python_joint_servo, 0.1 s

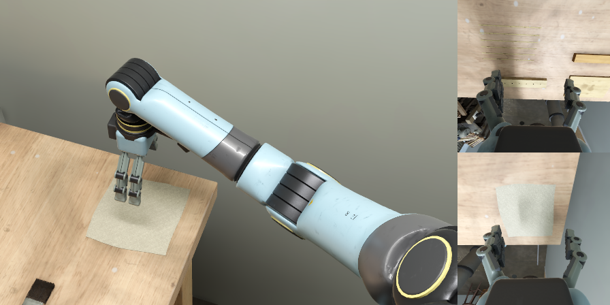R joints 32 38 67 33 -101 -16, 497 -546 985, 3 0 -100, 4 -100 0, 104. L joints 52 0 60 0 -112 0, 615 241 1053, 0 0 -100, 0 -100 0, 104. Torso joints 582. Camera 171 81 1909, 16 -61 -78, -95 -30 4
right.servo_j([0.556, 0.662, 1.172, 0.571, -1.766, -0.284])
right.gripper.move(0.104)
left.servo_j([0.900, -0.001, 1.055, -0.001, -1.949, 0.000])
left.gripper.move(0.104)
torso.move(0.582)

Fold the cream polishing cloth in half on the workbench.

right.servo_j([0.574, 0.638, 1.153, 0.549, -1.786, -0.299])
